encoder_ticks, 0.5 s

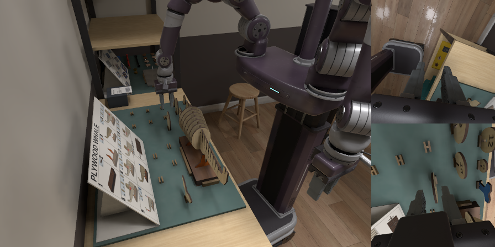R joints 15 37 35 90 1 18 84, 424 -285 139, 0 1 -100, -98 18 0, 32. L joints 43 15 34 111 2 20 -135, 287 399 229, 1 -1 -100, 100 0 1, 32. Torso joints 861. Base. Camera 743 583 708, -35 -73 -59, -90 44 -1
2221,2464,2444,3075,2062,2255,3005,32,2541,2215,2438,3312,2067,2274,513,32,861,0,0,2048

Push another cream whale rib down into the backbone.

2215,2485,2447,3061,2040,2244,3032,26,2541,2215,2438,3312,2066,2274,515,32,861,0,0,2048
